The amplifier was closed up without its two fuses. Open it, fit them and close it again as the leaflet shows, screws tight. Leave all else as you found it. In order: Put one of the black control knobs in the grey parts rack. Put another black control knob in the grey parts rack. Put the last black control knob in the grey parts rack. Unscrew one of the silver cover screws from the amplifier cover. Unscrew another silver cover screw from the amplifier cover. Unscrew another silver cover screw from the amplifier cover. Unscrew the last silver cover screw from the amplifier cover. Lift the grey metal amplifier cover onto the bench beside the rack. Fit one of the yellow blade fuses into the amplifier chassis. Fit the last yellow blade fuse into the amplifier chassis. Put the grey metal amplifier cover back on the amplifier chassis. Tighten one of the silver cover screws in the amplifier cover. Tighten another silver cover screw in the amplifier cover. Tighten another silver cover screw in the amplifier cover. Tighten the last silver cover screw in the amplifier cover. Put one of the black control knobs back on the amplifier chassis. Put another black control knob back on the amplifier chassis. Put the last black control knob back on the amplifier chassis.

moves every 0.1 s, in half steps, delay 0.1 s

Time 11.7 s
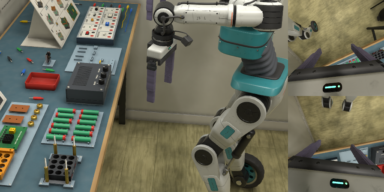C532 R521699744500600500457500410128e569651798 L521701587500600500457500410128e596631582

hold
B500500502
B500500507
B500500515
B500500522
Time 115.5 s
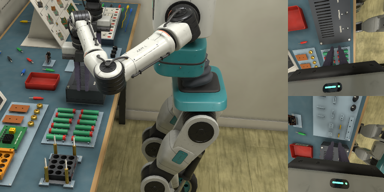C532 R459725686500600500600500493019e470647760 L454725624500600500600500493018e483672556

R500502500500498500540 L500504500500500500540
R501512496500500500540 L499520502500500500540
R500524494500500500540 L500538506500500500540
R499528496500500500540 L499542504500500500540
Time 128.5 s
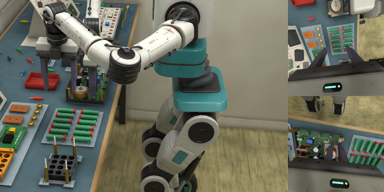C532 R462736635500600500494500400018e464655709 L439707593500600500600500493080e493656543

R500518500
R500522500
R500526500
R500520500
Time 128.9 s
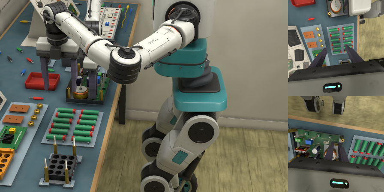C532 R462738635500600500493500400018e465657709 L440707594500600500600500493080e493656543

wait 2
R500514500
R500508500
R500502500
R500498500e499490502
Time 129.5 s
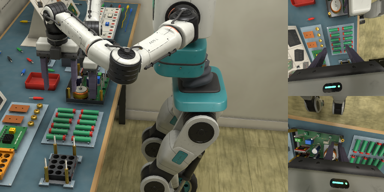C532 R462738635500600500493500400018e465657709 L440707593500600500600500493080e493656543

R500496500
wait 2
R500496500500500500515
R500496500500500500509
hold
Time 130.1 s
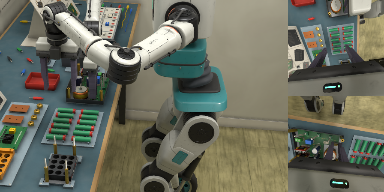C532 R462738635500600500493500400018e464656709 L439707593500600500600500493080e493656543

hold
hold
hold
R500498500
R500478500
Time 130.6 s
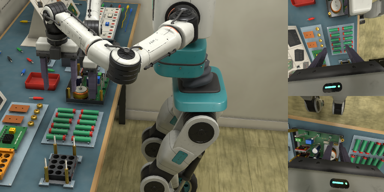C532 R462738635500600500493500400027e464656709 L439707593500600500600500493080e493656543

R500454500
R500430500
R500420508
R500438541
